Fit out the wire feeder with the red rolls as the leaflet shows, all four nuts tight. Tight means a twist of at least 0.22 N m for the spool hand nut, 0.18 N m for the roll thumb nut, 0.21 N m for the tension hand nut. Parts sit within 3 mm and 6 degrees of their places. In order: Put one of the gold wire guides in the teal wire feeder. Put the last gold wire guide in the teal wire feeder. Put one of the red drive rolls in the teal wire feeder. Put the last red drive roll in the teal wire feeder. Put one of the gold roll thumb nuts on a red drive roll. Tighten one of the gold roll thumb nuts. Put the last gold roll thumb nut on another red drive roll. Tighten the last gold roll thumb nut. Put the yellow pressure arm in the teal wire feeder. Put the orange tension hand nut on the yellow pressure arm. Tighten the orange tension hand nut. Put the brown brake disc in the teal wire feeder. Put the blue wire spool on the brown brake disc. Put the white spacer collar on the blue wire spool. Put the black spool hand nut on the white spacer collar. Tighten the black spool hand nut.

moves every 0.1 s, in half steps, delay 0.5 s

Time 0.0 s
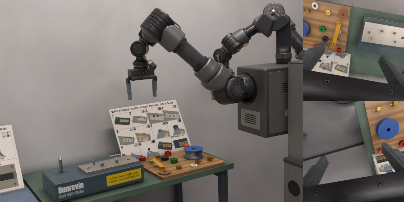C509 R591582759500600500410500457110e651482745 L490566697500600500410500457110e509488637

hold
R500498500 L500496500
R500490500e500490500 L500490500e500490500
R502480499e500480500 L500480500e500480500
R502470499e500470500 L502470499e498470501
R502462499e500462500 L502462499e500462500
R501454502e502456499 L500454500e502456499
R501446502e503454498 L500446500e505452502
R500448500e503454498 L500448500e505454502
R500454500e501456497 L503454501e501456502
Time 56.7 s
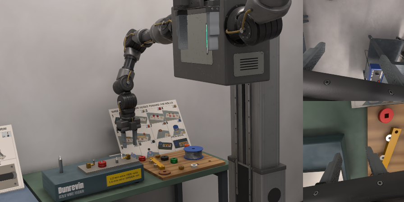C509 R473629727500600500585500552049e485503752 L525504464500600500541500409110e586426482

R514540524500516500500
R507530512500508500500
R502516503
hold
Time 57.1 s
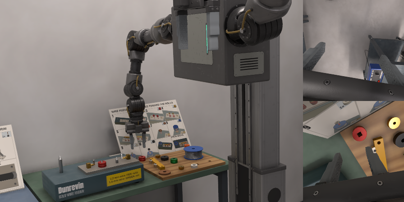C509 R481637742500600500598500520049e487505753 L525504464500600500541500409110e586426482

hold
R502510499
R502520499
R501528497
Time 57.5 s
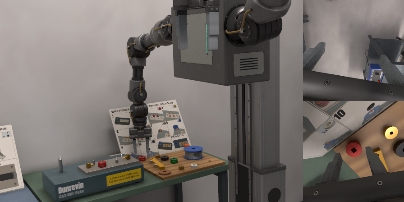C509 R483645747500600499600500510049e487512752 L525504464500600500541500409110e586426482

R500530500
R500526500e490526487
R500518500e492518490
R497508499
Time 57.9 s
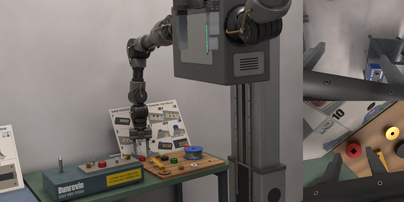C509 R483646746500600499599500510049e487513751 L525504464500600500541500409110e586426482

hold
hold
R502500499501500502460
R500500500501500502460
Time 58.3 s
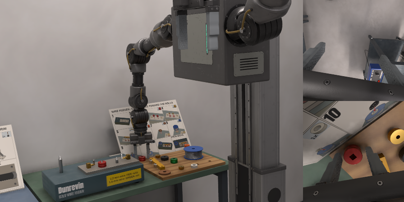C509 R483652746500600499599500510049e486519749 L525504464500600500541500409110e586426482

R500500500500500500460
hold
hold
hold
hold
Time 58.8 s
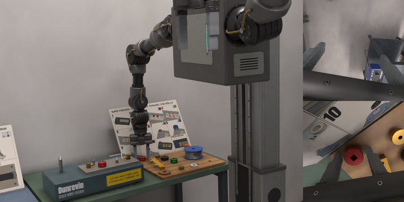C509 R483653746500600500599500510049e486520749 L525504464500600500541500409110e586426482

R500500500500500500460
hold
hold
hold
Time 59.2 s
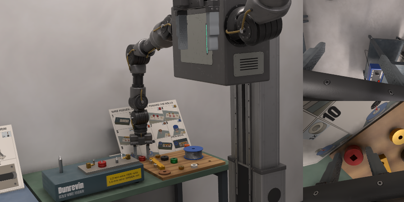C509 R483653746500600500599500510048e486520749 L525504464500600500541500409110e586426482

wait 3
R499482498
R497464495
R491446480500502500500
R486438462
R479434445
R470436430500502500500
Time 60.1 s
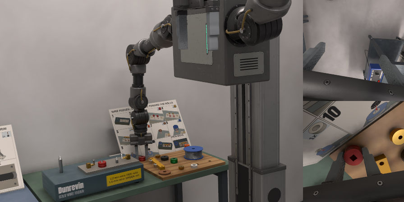C509 R483653746500600500599500510035e486520749 L525504464500600500541500409110e586426482

R467444420
R464450415500504500500
R465458412
R466462409499502498500
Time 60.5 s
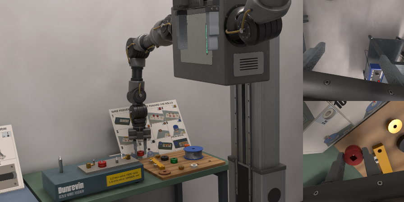C509 R481641741500600500600500509035e486508752 L525504464500600500541500409110e586426482

R465466405499502498500
R465470405500504500500
R465474405
R467478404500502500500
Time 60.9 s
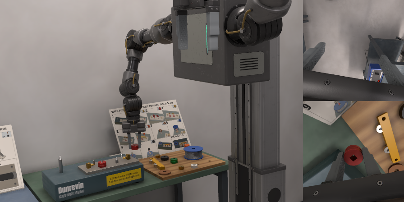C509 R475631726499600500600501508035e485504752 L525504464500600500541500409110e586426482

R468484406500502500500
R470490409500504500500e444542444
R476498420e448538444
R480504435
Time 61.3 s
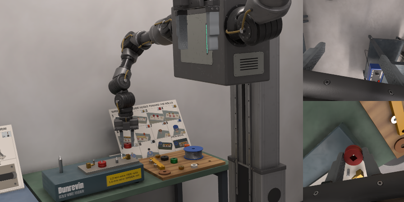C509 R468624707500600500600500505035e481508749 L525504464500600500541500409110e586426482

R488512458
R495516478
R501512493
hold
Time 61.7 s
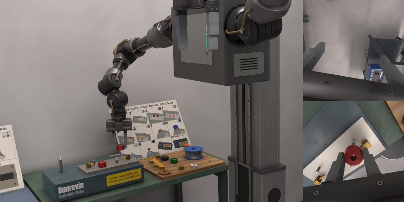C509 R460620686500600500600500503035e468519737 L525504464500600500541500409110e586426482

hold
hold
R499498498
R499502498
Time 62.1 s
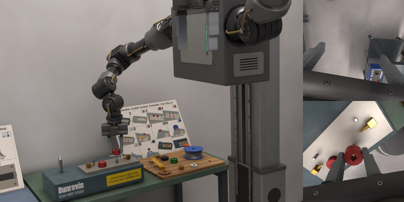C509 R458623678500600500600500503035e465524732 L525504464500600500541500409110e586426482

R499506498
R500510500
R500510500
R500510500
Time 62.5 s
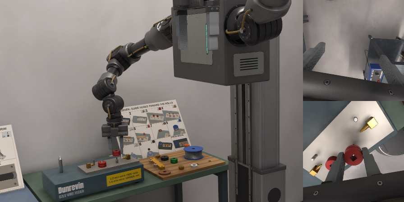C509 R458623678500600500600500503035e465524732 L525504464500600500541500409110e586426482

R500510500
R500512500
R500512500
R500510500
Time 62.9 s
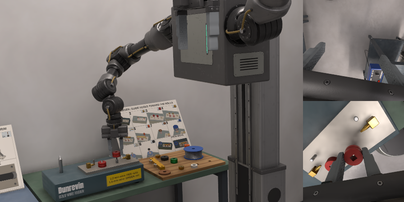C509 R458624678500600500600500503035e465524731 L525504464500600500541500409110e586426482

R500510500
R500510500
R500512500
R500512500
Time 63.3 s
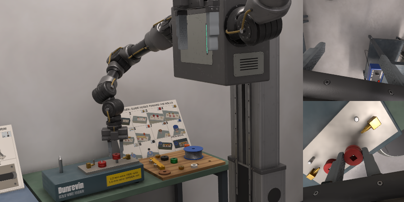C509 R458627678500600500600500503035e465526731 L525504464500600500541500409110e586426482

R500510500
R500510500
R500508500
hold
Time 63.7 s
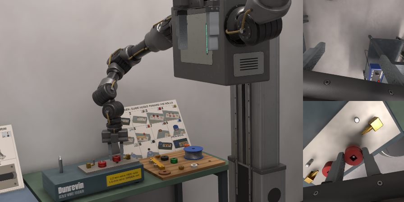C509 R458629678500600500600500503035e465527730 L525504464500600500541500409110e586426482

hold
R500498500
hold
hold
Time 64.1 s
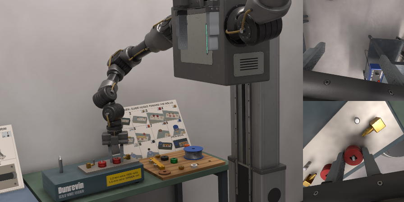C509 R458632678500600500600500503035e465528730 L525504464500600500541500409110e586426482

hold
R500500500500500500510
hold
hold
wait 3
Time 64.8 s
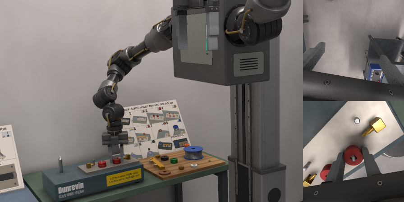C509 R458632678500600500600500503035e465529730 L525504464500600500541500409110e586426482

R500492500
R500476500
R503464510500498500500
R512460534500488500500
R523464563500478500500
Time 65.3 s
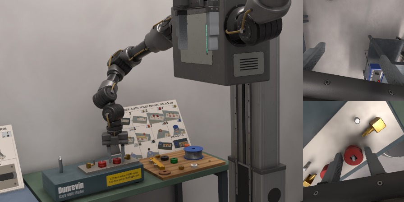C509 R458632678500600500600500503045e465529730 L525504464500600500541500409110e586426482

R533478585500468500500
R539490595500462500500
R543498598500462500500
R543502595500462500497
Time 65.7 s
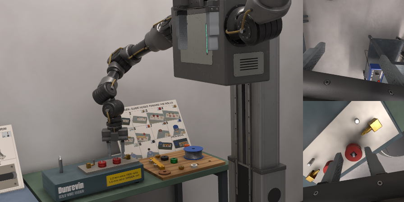C509 R458627679500600500600500504045e465526731 L525504464500600500541500409110e586426482

R545508594500462500500
R550510594500462500500
R553514592500462500500
R555518591500460500500
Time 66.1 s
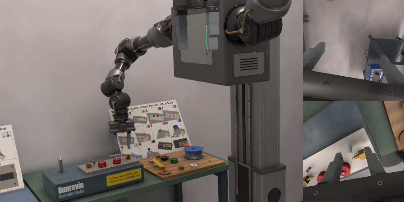C509 R465622697500600500596500528045e474515743 L525504464500600500541500409110e586426482

R557522587500460500500
R560524588500462500497
R563530584500462500497
R563536581500462500497
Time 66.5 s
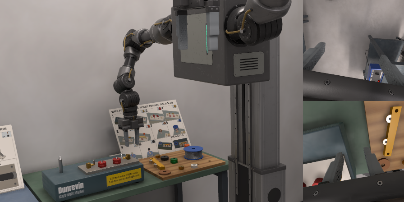C509 R475624716500600500585500553042e484504751 L525504464500600500541500409110e586426482

R562542575500464500500
R557546566498468501500
R547548552500476500500
R536548535500484500500
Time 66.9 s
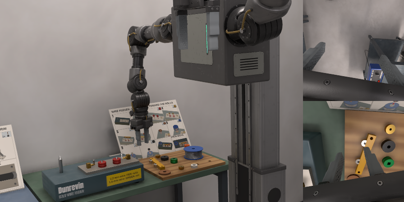C509 R488629735500600500567500574042e488499754 L525504464500600500541500409110e586426482

R518540515500492500500
R508528507501496502500
hold
R501502502
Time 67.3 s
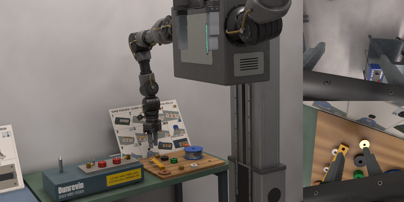C509 R501640751500600500545500589039e490508754 L525504464500600500541500409110e586426482

hold
hold
R500510500
R500520500
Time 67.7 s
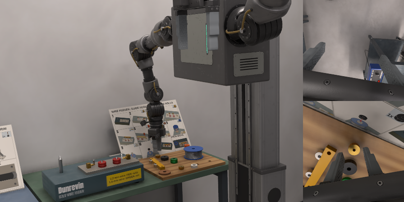C509 R504646753500600500541500591039e491514753 L525504464500600500541500409110e586426482

R500526500e494528490
R500526500
R499522498
R501516502
hold
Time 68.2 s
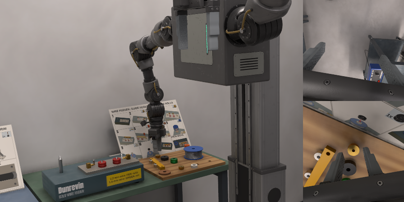C509 R504647753500600500541500591039e491517752 L525504464500600500541500409110e586426482

R500502500
hold
R500500500500500500461
hold
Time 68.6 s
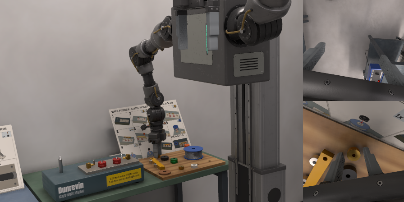C509 R504652753500600500541500591039e490521751 L525504464500600500541500409110e586426482

hold
hold
hold
hold
hold
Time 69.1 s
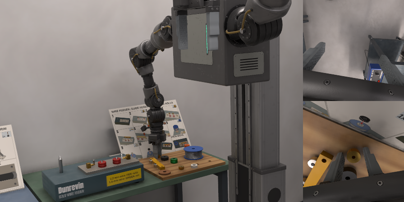C509 R504653753500600500541500591039e490522750 L525504464500600500541500409110e586426482

hold
R498482497500498500500
R492462490500494500500
R482446476500486500500
R470442459499476498500
R456442442499466498500
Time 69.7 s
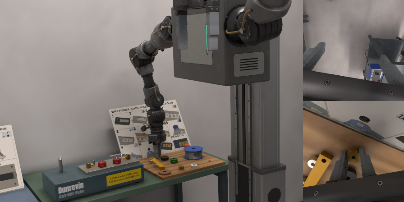C509 R504653753500600500541500591025e490522750 L525504464500600500541500409110e586426482

R447448429500458500500
R442454420500452500500
R440458417500450500500
R438462418500450500500
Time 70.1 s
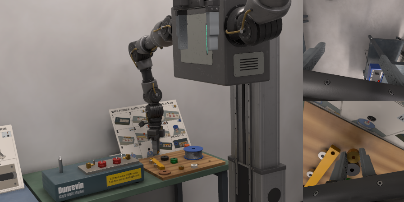C509 R500643749500600500532500595025e489511753 L525504464500600500541500409110e586426482

R438468418499450498500
R439470415499450498500
R438474413500450500500
R437476411500450500500
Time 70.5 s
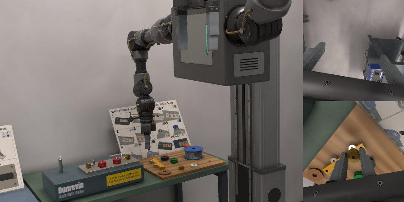C509 R490634735500600500504500600025e488504754 L525504464500600500541500409110e586426482

R437478411500448500500
R437480411500448500500
R437484411500448500500e443538451
R437486411502448499500
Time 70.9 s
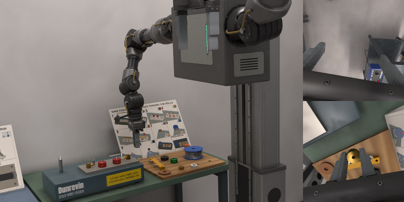C509 R477627717500600500468500595025e485504752 L525504464500600500541500409110e586426482

R437488411502448499500
R439492410500450500500
R442496416500452500500
R451502429500458500500
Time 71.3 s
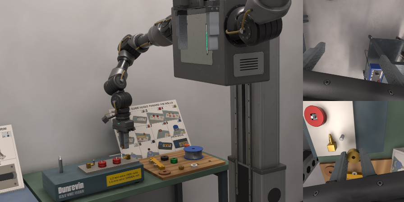C509 R464622699500600499435500576025e478511747 L525504464500600500541500409110e586426482

R460506440500466500500
R473512460500476500500
R485514476501486502500
R493510492
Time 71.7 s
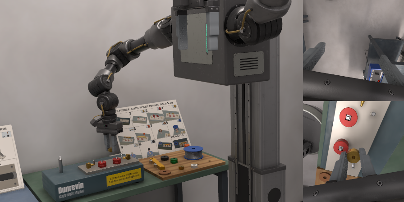C509 R451620681500600500412500547025e465519734 L525504464500600500541500409110e586426482

R499504498
hold
hold
hold
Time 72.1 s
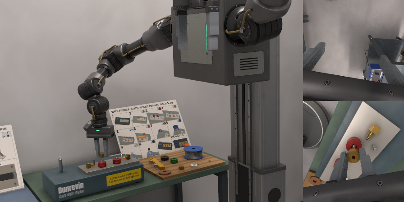C509 R443622670501600500404500526025e457524722 L525504464500600500541500409110e586426482

R500502500
R500508500
R500510500
R500512500
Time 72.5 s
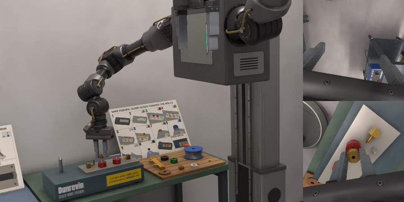C509 R443623669500600501403499525025e456525721 L525504464500600500541500409110e586426482

R498512501
R501512502
R501512502
R500500500500500500500
hold
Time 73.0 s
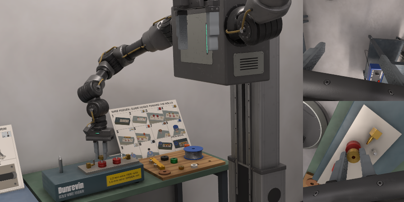C509 R443624669500600500403500525025e456525721 L525504464500600500541500409110e586426482

hold
hold
hold
hold
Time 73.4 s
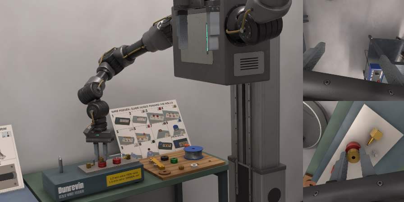C509 R443626669500600500403499525024e456526720 L526504464500600500541500409110e586426482

R500500500499546498500
R500500500499592498500
R501500502500614500500
R501500502500616500500
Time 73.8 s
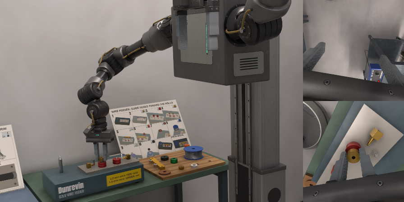C509 R443626669500600500403500525024e456526720 L525504464500600500541500409110e586426482

R501500502500618500500
R500500500500616500500
R500500500500616500500
R502500499502618499500
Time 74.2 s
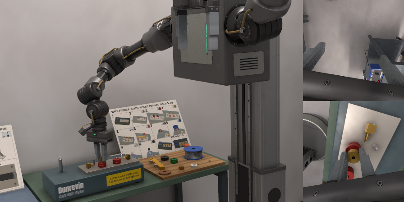C509 R443626669500600500422500563024e457527721 L525504464500600500541500409110e586426482

R502500499502618499500e502506499
R502500499500618500500
R502500499500616500500
R502500499500618500500
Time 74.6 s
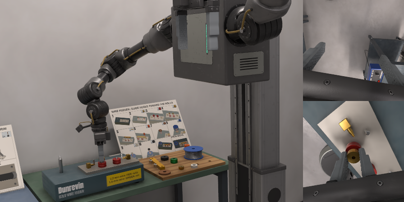C509 R443626669500600500495500600024e459530721 L525504464500600500541500409110e586426482

R501500497500616500500
R499500498500616500500
R499500498500616500500
R499500498500616500500
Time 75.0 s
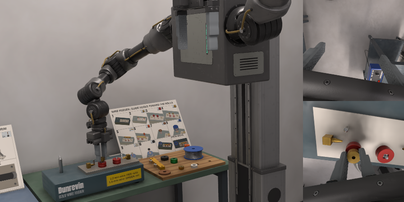C509 R443626669500600500572500570023e460531722 L525504464500600500541500409110e586426482

R499500498500616500500
R499500498499618498500e503506498
R499500498499618498500
R497500499500618500500e501504497
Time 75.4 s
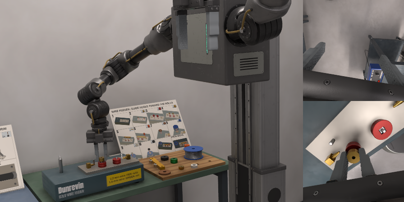C509 R443626669500600500600500493023e462534722 L525504464500600500541500409110e586426482

R497500499500616500500e495494498
R497500499500608500500
R497500499500572500500
R497500499500528500500
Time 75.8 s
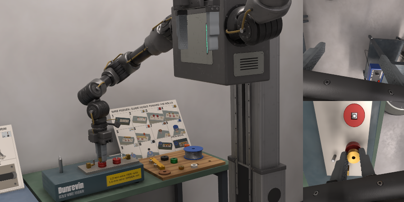C509 R443626669500600500561500421023e463536722 L525504464500600500541500409110e586426482

hold
hold
R497500499500500500510
R497500499500500500509
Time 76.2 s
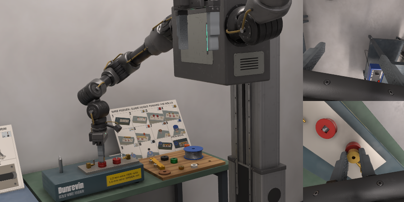C509 R443626669500600500487500401023e463536722 L525504464500600500541500409110e586426482

hold
R498500501
R500500500500492500500
R501500502500452500500
R500500500500410500500
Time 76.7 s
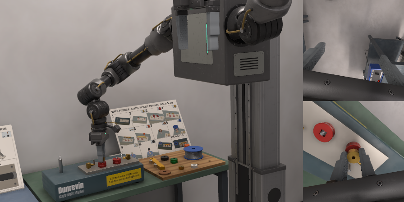C509 R443626669500600500481500402023e463536722 L525504464500600500541500409110e586426482

R500500500500388500500
R500500500500384500500
R501500502500382500500
R500498500500384500500e491484500
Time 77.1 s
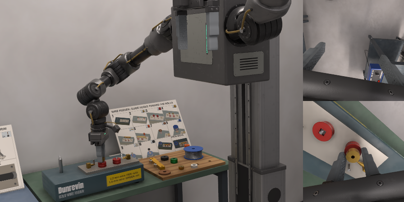C509 R443626669500600500483500402032e463536722 L525504464500600500541500409110e586426482

R502500499500384500500
R500500500500382500500
R501500502500382500500
R500498500500384500500
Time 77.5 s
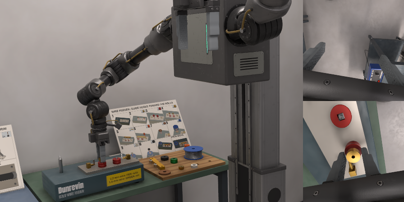C509 R443626669500600500553500415032e462535722 L525504464500600500541500409110e586426482

R500500500500384500500
R500500500500382500500
R500500500500384500500
R500500500500384500500e489486497
